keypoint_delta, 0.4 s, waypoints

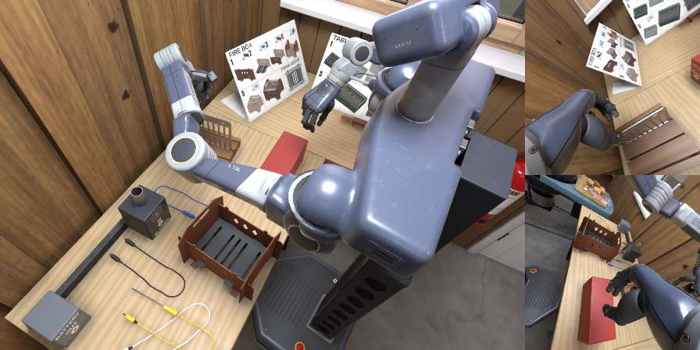R 217 661 704, 0 100 0, -79 0 -61, 22, tips 15 29 124, 23 65 125, 6 66 125, -10 40 66, -22 39 60. L -148 686 821, 0 100 0, -33 0 -95, 22, tips 15 -28 124, 24 -66 125, 6 -65 125, -10 -40 66, -22 -39 59. Base. Camera 1793, 6 80 60, 100 -8 0

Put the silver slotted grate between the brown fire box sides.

R500500500504500504497500498m500500500r500500500l500500500 L500575501502501504499501496t500500500r500500499l500500500 B500500500
